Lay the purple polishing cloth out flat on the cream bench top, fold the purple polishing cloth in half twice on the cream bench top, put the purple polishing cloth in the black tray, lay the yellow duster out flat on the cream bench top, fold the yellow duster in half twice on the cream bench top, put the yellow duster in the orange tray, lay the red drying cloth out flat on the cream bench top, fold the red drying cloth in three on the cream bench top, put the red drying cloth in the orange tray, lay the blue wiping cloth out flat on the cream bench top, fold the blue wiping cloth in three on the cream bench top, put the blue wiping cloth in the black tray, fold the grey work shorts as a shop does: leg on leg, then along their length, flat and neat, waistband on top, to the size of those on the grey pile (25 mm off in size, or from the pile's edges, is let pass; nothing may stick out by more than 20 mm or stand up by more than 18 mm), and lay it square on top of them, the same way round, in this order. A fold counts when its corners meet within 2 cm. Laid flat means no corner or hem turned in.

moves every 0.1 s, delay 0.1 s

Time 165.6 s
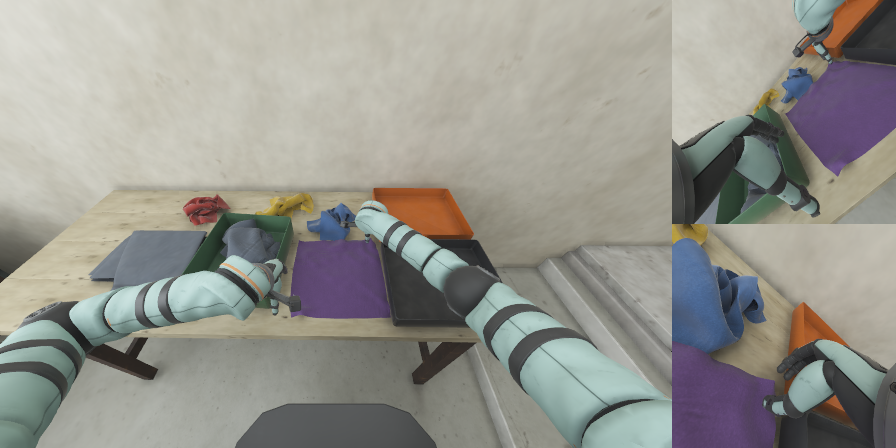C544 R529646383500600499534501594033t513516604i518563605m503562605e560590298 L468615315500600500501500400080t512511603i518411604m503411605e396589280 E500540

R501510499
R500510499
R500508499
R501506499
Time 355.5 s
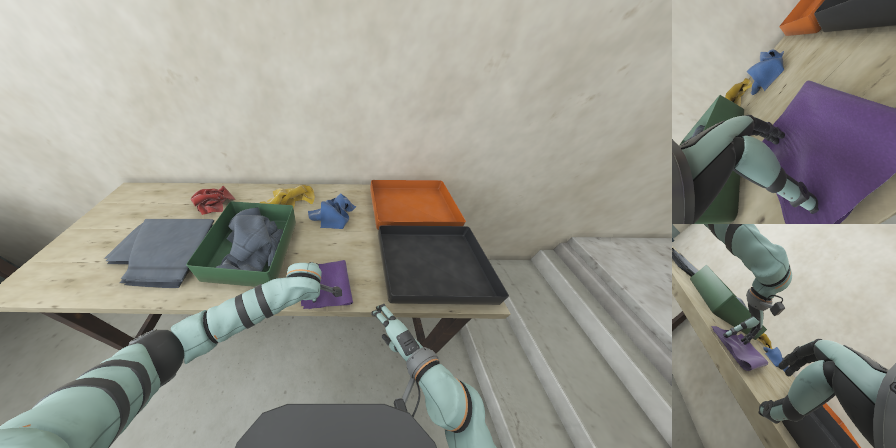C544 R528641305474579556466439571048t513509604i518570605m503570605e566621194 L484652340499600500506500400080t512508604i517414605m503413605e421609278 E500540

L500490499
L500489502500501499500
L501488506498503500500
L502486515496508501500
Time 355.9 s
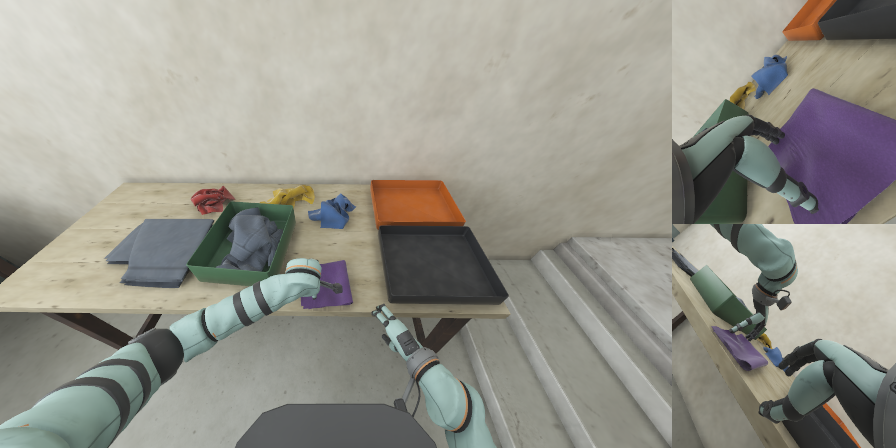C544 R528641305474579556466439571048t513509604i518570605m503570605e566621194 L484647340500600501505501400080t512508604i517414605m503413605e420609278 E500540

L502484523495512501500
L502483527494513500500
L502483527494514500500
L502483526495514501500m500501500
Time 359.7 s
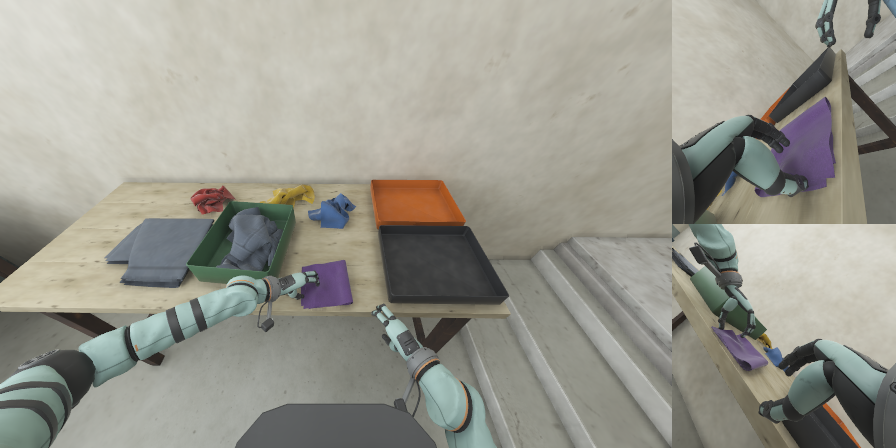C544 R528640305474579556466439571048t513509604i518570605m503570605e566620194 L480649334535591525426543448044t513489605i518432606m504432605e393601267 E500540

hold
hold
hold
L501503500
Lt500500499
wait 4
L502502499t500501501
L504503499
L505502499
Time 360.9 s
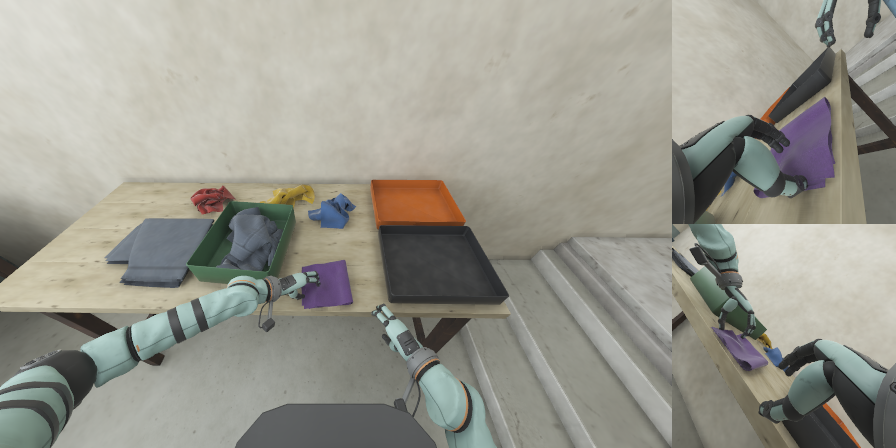C544 R528640305474579556466439571048t513509604i518570605m503570605e566620194 L480649334535591525426543448044t512489604i518432606m504432605e394601267 E500540

L505502498
L505502499501500500500
L504502499
L503502499
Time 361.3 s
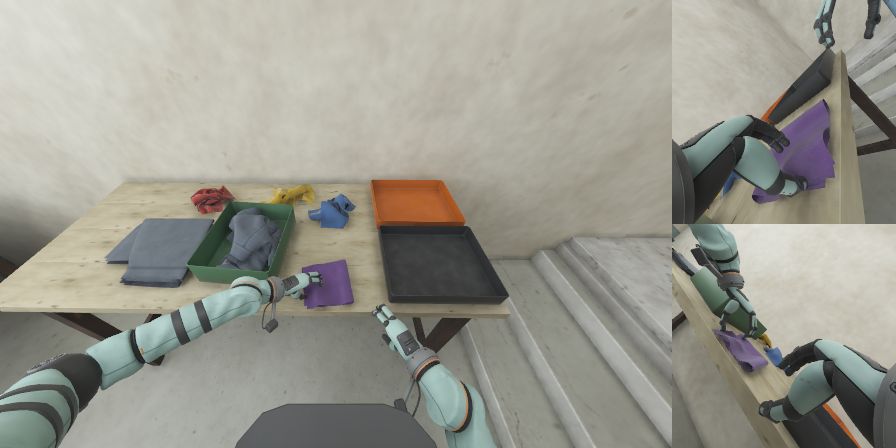C544 R528640305474579556466439571048t513509604i518570605m503570605e566620194 L482649333534590525426543448044t512489605i518432606m504432605e395603266 E500540

hold
hold
hold
L500498500
L500494500t501500500
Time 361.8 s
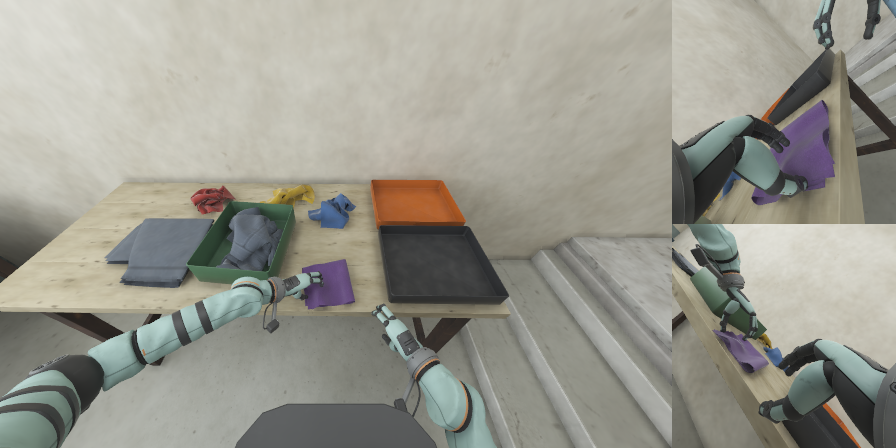C544 R528640305474579556466439571048t513509604i518570605m503570605e566620194 L483649333534590525426543448044t512489605i518432606m504432605e396603266 E500540

L500492499
L499493499
L499493499
L499494500
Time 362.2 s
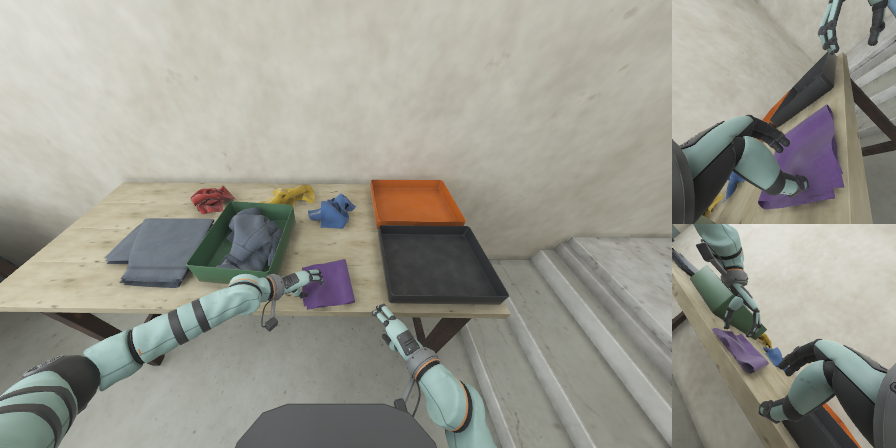C544 R528640305474579556466439571048t513509604i518570605m503570605e566620194 L483645333535590525426543448044t513489605i518432606m504432605e395603265 E500540

L500497500
hold
hold
hold
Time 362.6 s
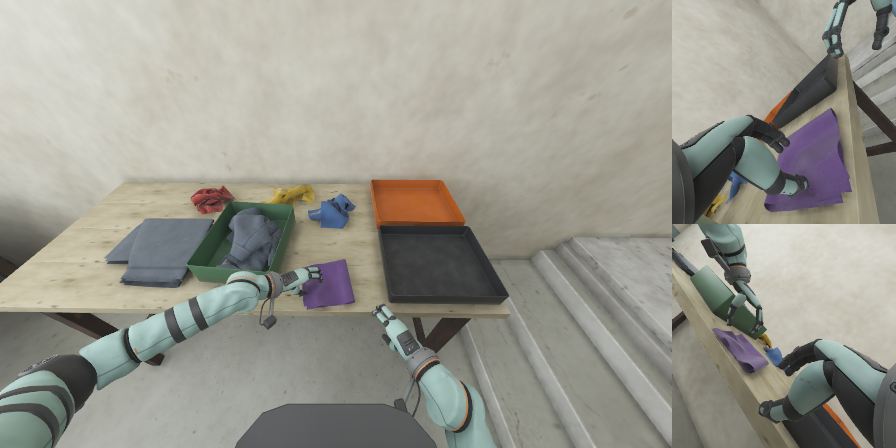C544 R528640305474579556466439571048t513509604i518570605m503570605e566620194 L482643333534590525426543448044t513489605i518432606m504432605e394602265 E500540

R500500502499497500500t500506500i500494500m500494500
R500498505498493499500t500512500i500489500m500489500
R501497508496489497500t500512500i500488500m500488500 L500502500
R501496511495487497500t500511500i500488500m500488500e525507530
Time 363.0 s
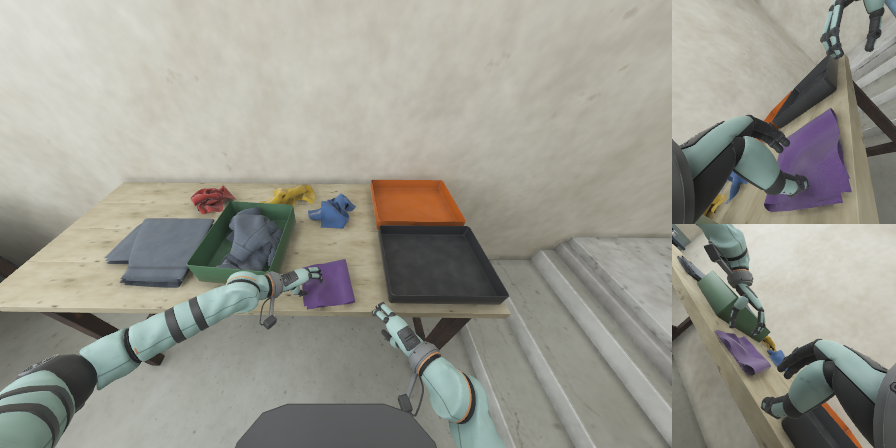C544 R528639306472581552460441570033t513516604i518562605m503562605e570621197 L482643333535590525426543448044t513489605i518432606m504432605e394602265 E500540

R501494512496486497500t500510500i500492500
R501494512496485497500t500505500i500494500m500495500
R501495511495485497500t500503500i500496500m500496500
R500496511495486496500t500500499m500499500
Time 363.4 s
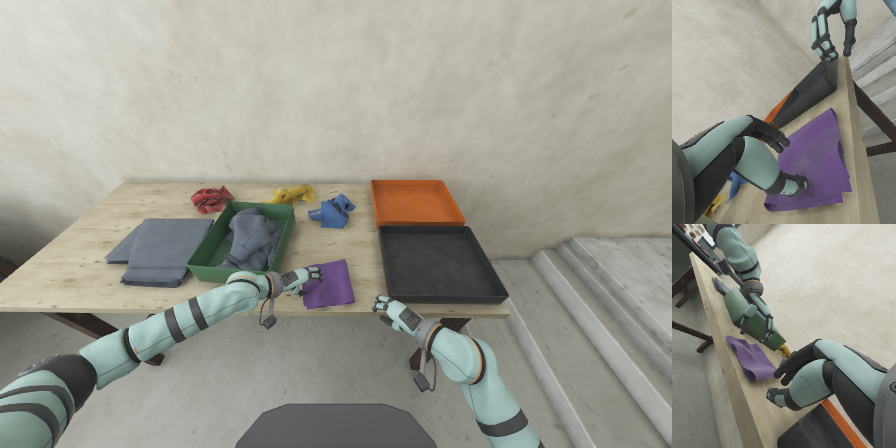C544 R528636311466585539442448563014t513526604i518552606m503552605e583623212 L482643333535590525426543448044t513489605i518432606m504432605e394602265 E500540

R494498513495487495500t500505499i499496499m500498499 L500502500500499500500
R488502515495488495500t500499500i500499500m500499500 L499503501499498500500
R482506515496489494500t500503499i500497499m500498499 L499504501500497500500
R478509515496490494500t501507498i500495498m500497499 L499504502500497500500
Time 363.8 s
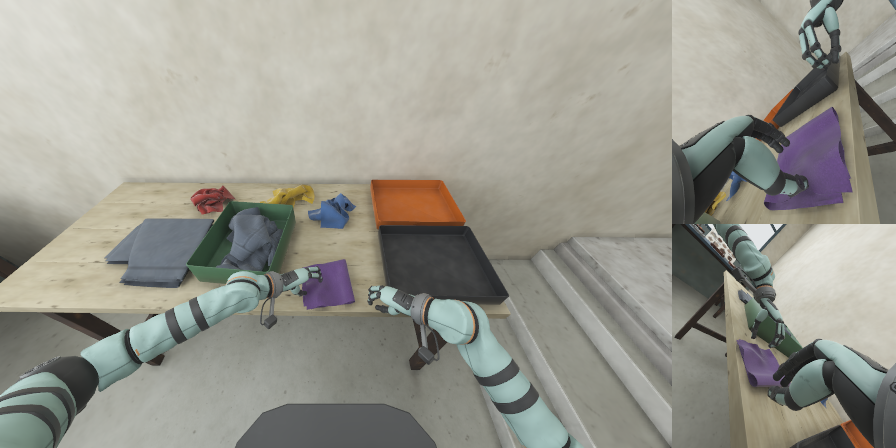C544 R524636317466591526427458554009t513528604i518549605m503550605e591622231 L482644334534591525427542446044t513489605i518432606m504432605e395603265 E500540

R476509515496490493500t500499500i500501500m501500500 L499504502500497500500
R477509516496490493500t500501500i500499500m500499500 L499504502500496500500
R478509516496490493500t500505499i500497499m500498500 L499504502500496500500
R478509515497490493500t501508498i500494498m500497499 L499504501500497500500
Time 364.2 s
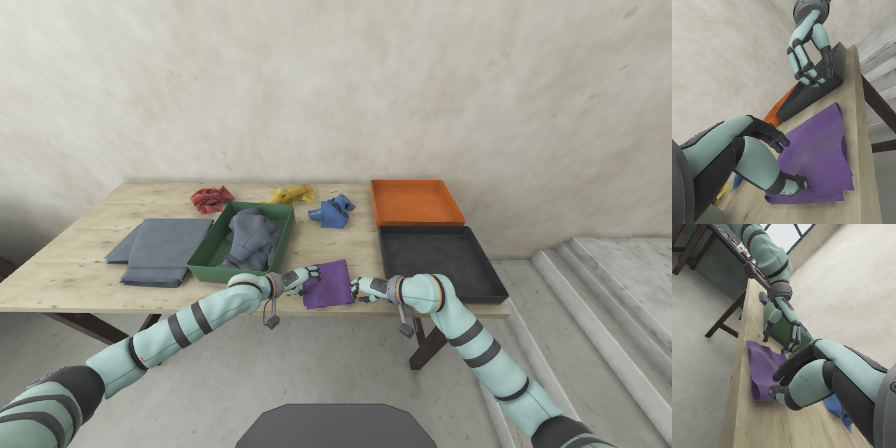C544 R514640324473595515416469544005t513530603i518547605m504549605e589621249 L482645335533591527430542442044t513489605i518432606m504432605e397606262 E500540

R478508515497491494500t499497502i500504501m500502501 L499504501500497500500
R480509514497492494500t499494502m500503501 L499504501500497500500
R487511509498495496500 L500505500
R495513502 L500504499
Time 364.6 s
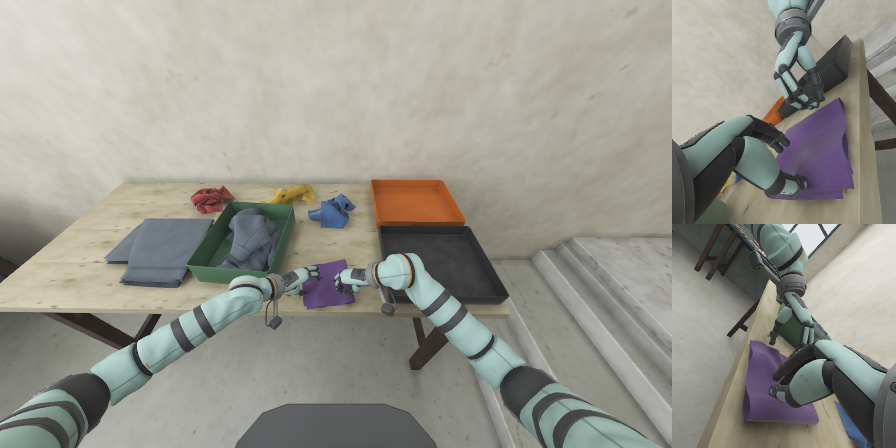C544 R505644330481598507408479533006t513530604i518549605m504549605e582616265 L481646336532591528433542439044t513489605i518432606m504432605e399609260 E500540

R499514499 L500504499
R499514498 L500505499
R498512498 L500505499
R499509499 L500505499
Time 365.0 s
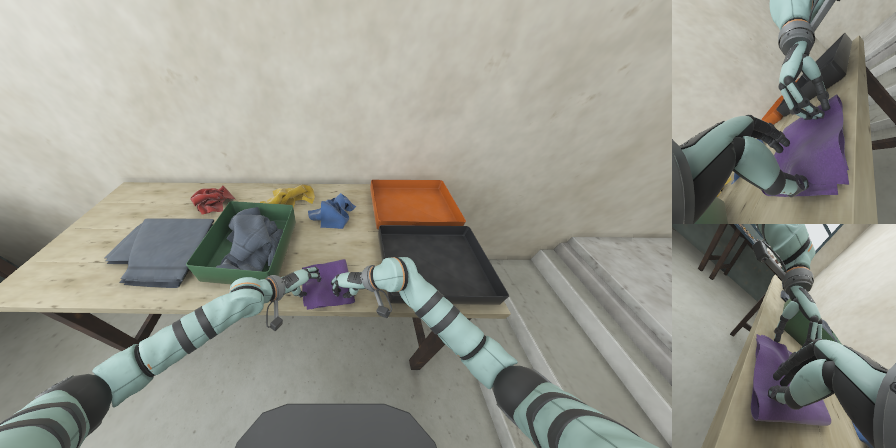C544 R504650330481598507408480533009t512529604i518550605m503550605e580617266 L481648336532591528433542439044t513489605i518432606m504432605e399609260 E500540

R501506499 L499505499
R501504499 L499504499
hold
hold
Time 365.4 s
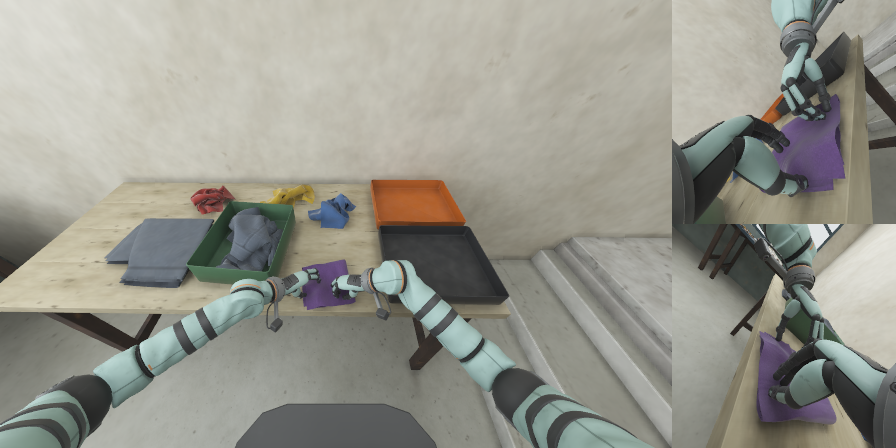C544 R504652330481598507408480533008t512530604i518550605m503550605e579618265 L481649336532591528433542439044t513489605i518432606m504432605e399609260 E500540

hold
Rt501498501
hold
L501502499
hold
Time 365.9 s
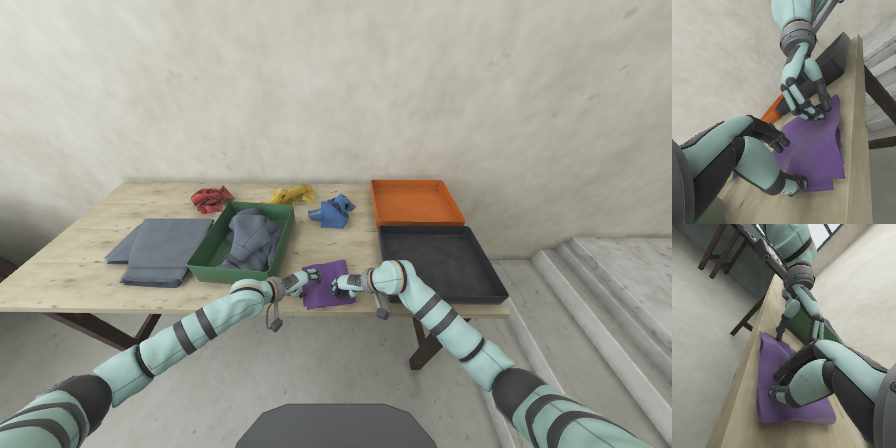C544 R504652330481598507408480533008t513529604i518550605m503550605e579618265 L481649336532591528433542439044t513488605i518432606m504432605e399609260 E500540

Lt500501500
L500502500
R500503499t500498500
hold
hold
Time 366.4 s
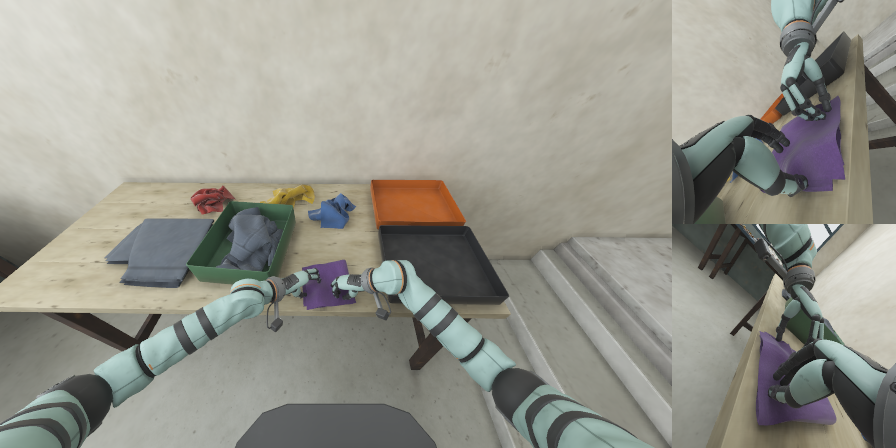C544 R504652330481598507408480533008t513529604i518550605m503550605e579618265 L481649336531591528433542439044t513488605i518432606m504432605e399609260 E500540

Rt501497501
Lt499501500
hold
L502502499
L504503498501500501500
L505503498t500501500
L506502498
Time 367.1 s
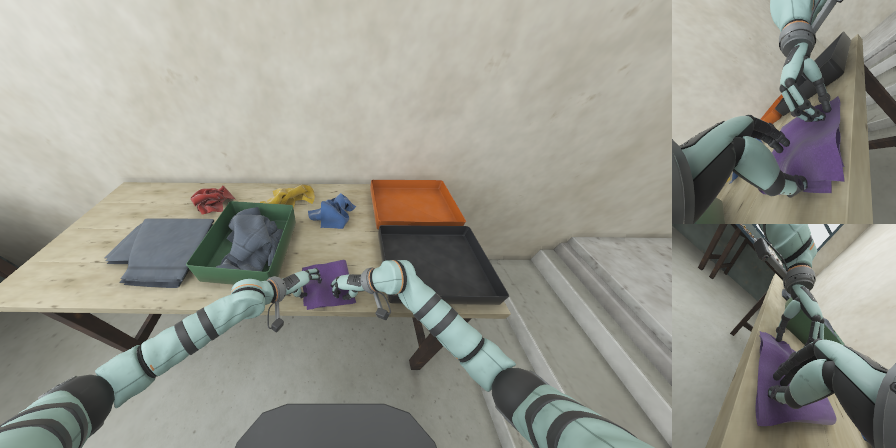C544 R504652330481598507408480533008t513529604i518550605m503550605e579618265 L482649336531591528433542439044t512489604i518432606m504432605e400610260 E500540

L506502498t501502500
L505501498501499500500
R501502499 L504501498t502502500
Lt502501500
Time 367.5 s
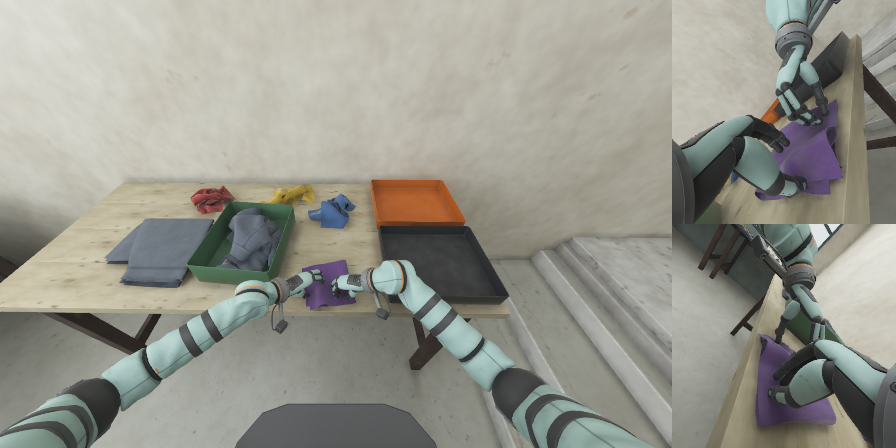C544 R504652330481598507408480533008t513529605i518550605m503550605e579618265 L484649335530591529433542439045t512489604i518432606m504432605e402612259 E500540

L501502499
hold
Lt501500500
Rt500498500 L500502499
hold
Lt500499500
hold
L497502500
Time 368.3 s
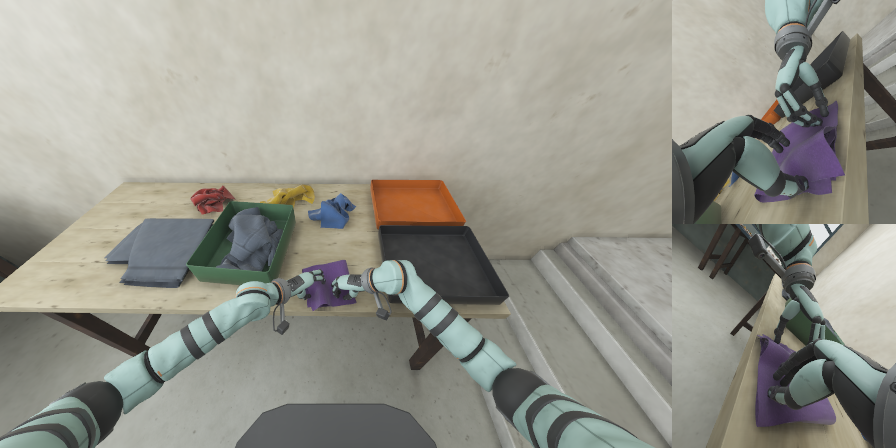C544 R504652330481598507408480533009t513528604i518550605m503550605e579618265 L484649335530591529433542439045t513489604i518432606m504432605e403613258 E500540

L493503501500500499500
Rt499498501 L492503502
L493503501
R500503500 L496502500500501500500
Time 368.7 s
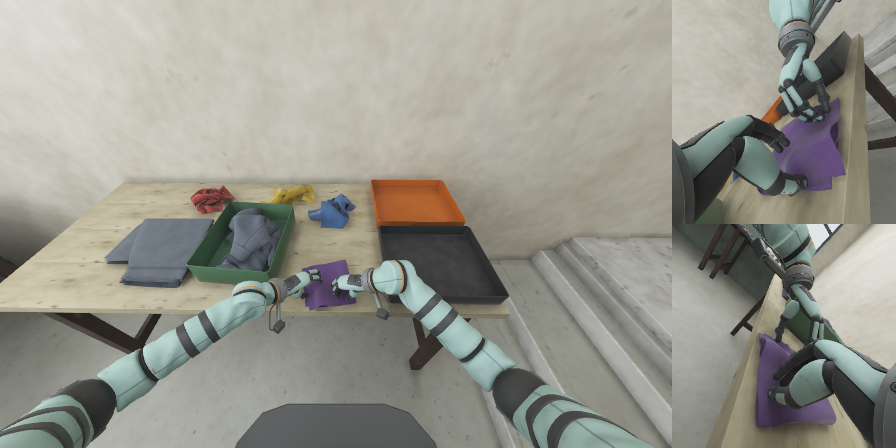C544 R504652330481598507408480533009t513528604i518550605m503550605e579618265 L482649335531590529433543439043t513488604i518432606m504432605e401611259 E500540

L499502500t499502501
Lt499503501
hold
Lt499503500
L500501500
L500498500
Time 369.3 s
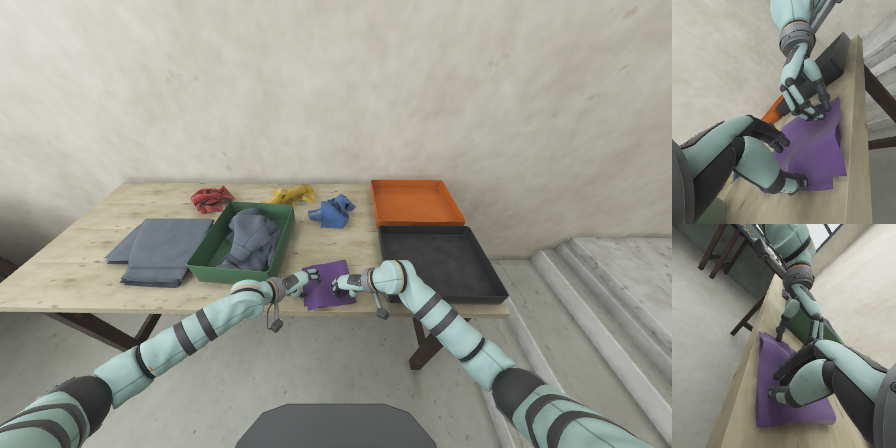C544 R504652330481598507408480533009t513529605i518550605m503550605e579618265 L481649336531590529433543439043t513488605i518432606m504432605e399610260 E500540

L499495499500499500500t499503500
R500503499 L498494498t500500499
L497495495501496499500t500499500
L495497492502492498500
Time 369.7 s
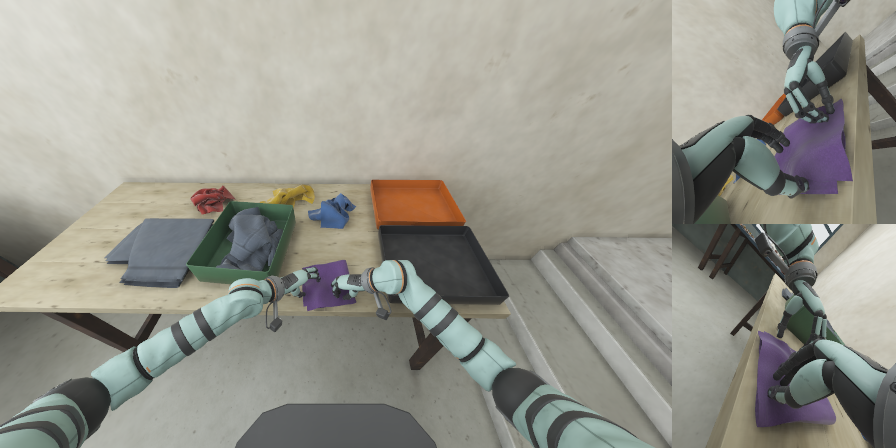C544 R504652330481598507408480533009t513529605i518550605m503550605e579618265 L480647335531590529433543439046t512491605i518432606m504432605e399610259 E500540

L493498489504490497500t500499500
L491500488505488497500
L492501488505487497500
L493500488505487497500
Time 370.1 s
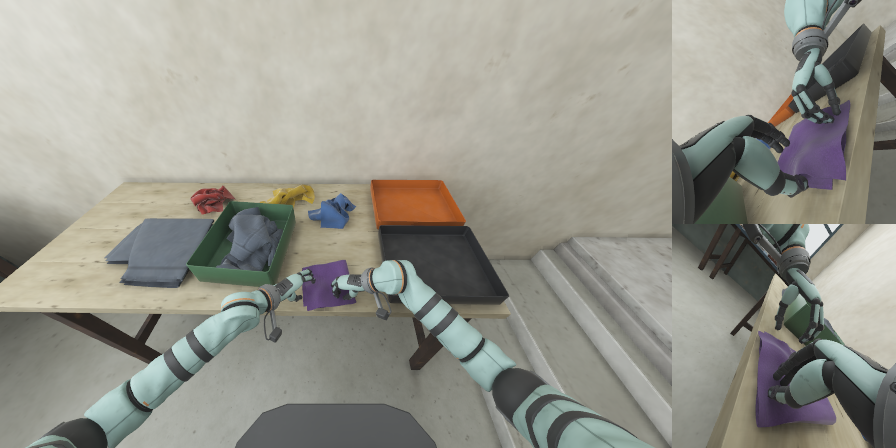C544 R504652330481598507408480533009t513529605i518550605m503550605e579618265 L477645332530588538445548432044t513489605i518432606m504432605e403617245 E500540

L492500489505488497500
L492501490504488497500
L494501492504490498500
L496501494503493499500
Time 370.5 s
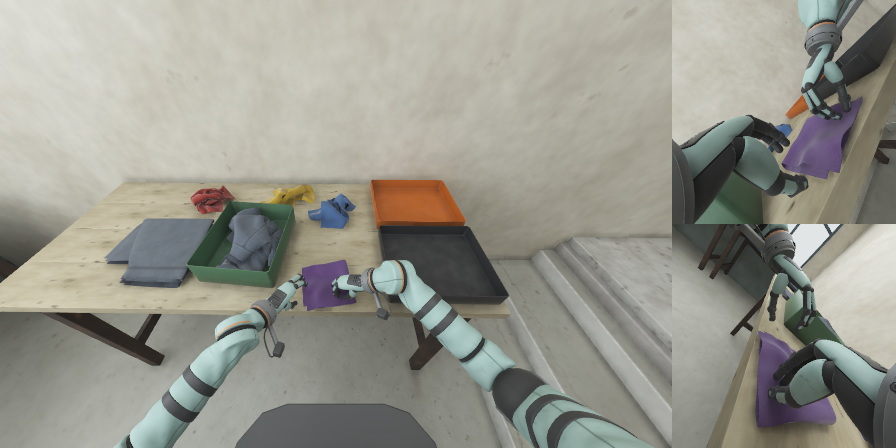C544 R504652330481598507408480533009t513529605i518550605m503550605e579618265 L473644327526584548460555426044t513489604i518432606m504432605e414624228 E500540

hold
hold
R500502500t500497500 Li500501500
R500499500t500491500i500506500m500506500 Lt500498500m500501500
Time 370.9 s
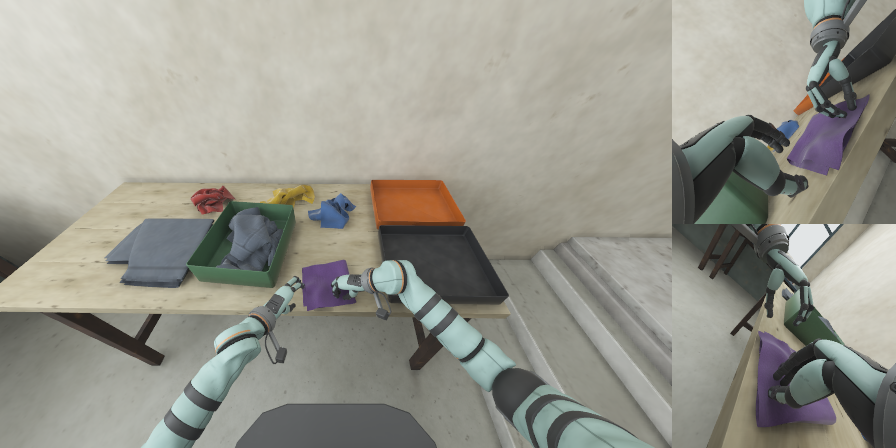C544 R504652330481598507408480533009t512529605i518550605m503550605e579618265 L472644326524582552465557426044t513489604i518432606m504432605e418625222 E500540

R500495499t500484499i500512500m500512500 L500502499t500493500i500504500m500502500
R500489499t500482499i500516500m500516500 Lt500499500i500501500m500501500
R501487499t500487500i500515500m500514500 Lt500495500i500504500m500502500
R501492499i500509500 Lt500502500i500500499e487496507
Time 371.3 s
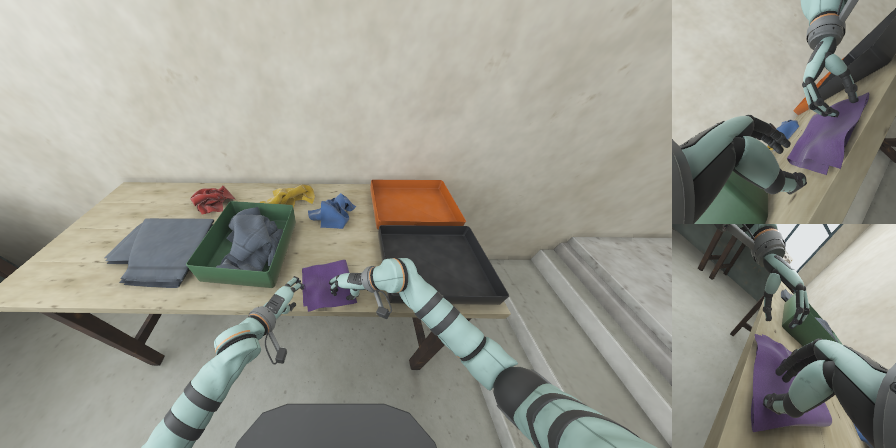C544 R504648330481598507408480533033t512515604i518561605m503561605e580617266 L472644326524582552465557425038t513485605i518435606m504433605e418625222 E500540

R500498500500500501500t500498500 Li500499500e473491516
Le468488521
Lt500501500i500499500e468485524
R500502499 Le469483527
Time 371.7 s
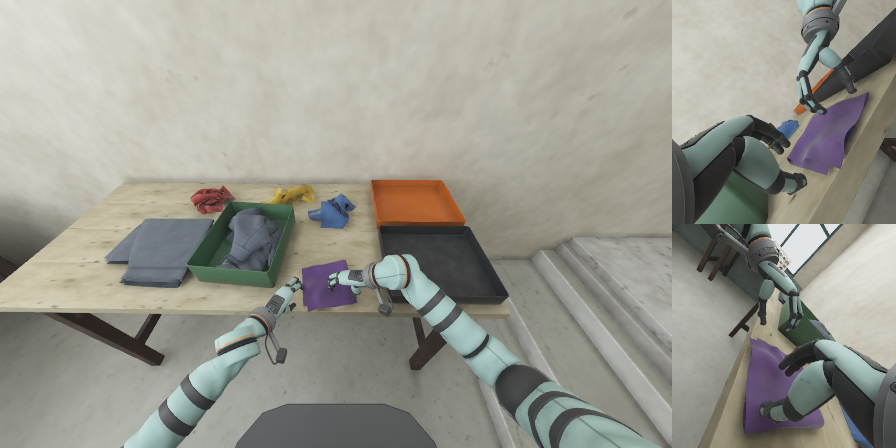C544 R504646330480598507408479533048t512509604i518569605m503569605e581617266 L472644326523582552465557425039t513487605i518434605m504435605e409622228 E500540

Le470480530
R500502499 Le472477534
Le475474537
Le479471540
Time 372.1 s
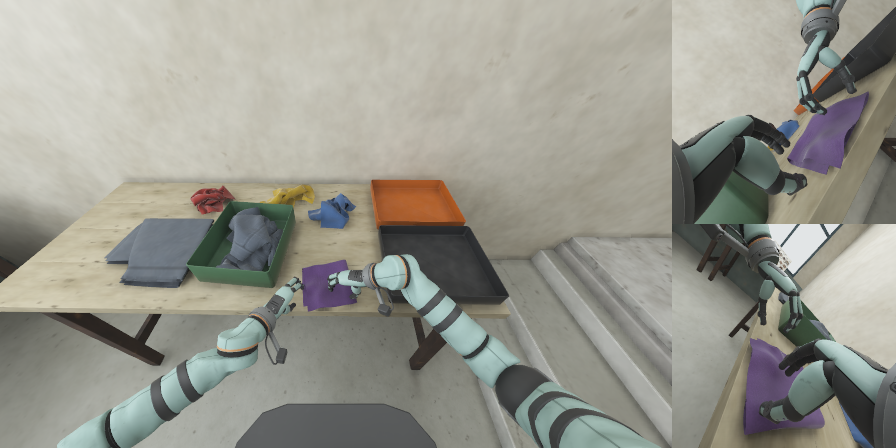C544 R504646330480598507408479533048t512509604i518570605m503570605e581617266 L472644326523582552465557426040t513487605i518434605m504435605e396614240 E500540

R502501499 L501501500499499499500e485472540
R510496495501503502500 L506499503495496501500e498484533
R519491490503506505500 L511498505490492502500
R524489488503507506500 L514497505488490503500
